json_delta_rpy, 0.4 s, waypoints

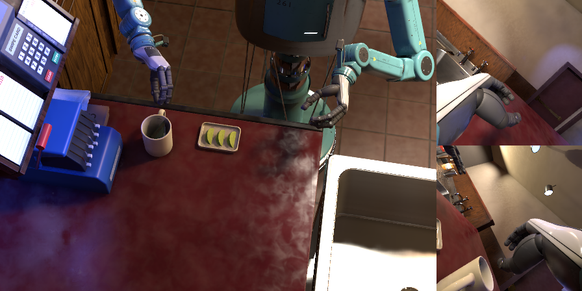R 574 -313 161, 75 17 -64, 45 56 69, 30, tips 15 24 124, 21 69 125, 4 69 126. L 543 72 150, 60 -80 -8, -80 -60 0, 30, tips 15 -24 124, 21 -69 125, 4 -69 126. Camera 1523 4 1612, -50 -9 -86, -17 99 0

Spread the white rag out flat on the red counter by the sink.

{"right": {"position": {"x": -6.3, "y": -4.9, "z": 3.2}, "rotation": {"roll": 15.5, "pitch": -3.3, "yaw": -15.8}, "thumb": {"thumb_x": 0.1, "thumb_y": -0.2, "thumb_z": 0.0}, "index": {"index_x": 0.0, "index_y": 0.1, "index_z": 0.0}, "middle": {"middle_x": 0.0, "middle_y": 0.1, "middle_z": 0.0}}, "left": {"position": {"x": 0.0, "y": -0.1, "z": -0.1}, "thumb": {"thumb_x": 0.1, "thumb_y": 0.2, "thumb_z": 0.0}, "middle": {"middle_x": 0.0, "middle_y": 0.1, "middle_z": 0.1}}}
